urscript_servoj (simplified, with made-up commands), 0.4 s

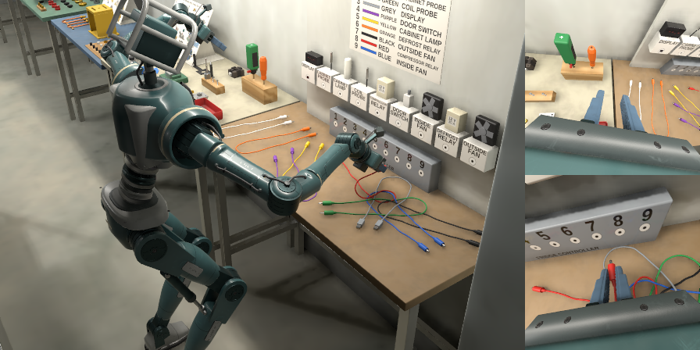R joints 50 63 -47 92 -122 52 21, 612 -396 81, 73 6 -68, 8 -100 0, 12. L joints 135 86 -104 113 -88 73 18, 468 388 304, 70 -14 -70, -20 -98 0, 30. Torso joints 329. Base. Camera -488 -1530 1021, 43 74 -53, 85 -52 -4
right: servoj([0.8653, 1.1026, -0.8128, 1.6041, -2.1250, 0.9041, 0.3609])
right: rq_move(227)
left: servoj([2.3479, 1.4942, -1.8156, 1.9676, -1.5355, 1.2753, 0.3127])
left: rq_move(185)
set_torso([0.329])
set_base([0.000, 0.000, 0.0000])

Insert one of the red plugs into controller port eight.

right: servoj([0.9582, 0.9404, -0.8293, 1.3377, -2.1837, 0.9054, 0.2958])
right: rq_move(255)
set_base([0.000, 0.000, -0.0002])
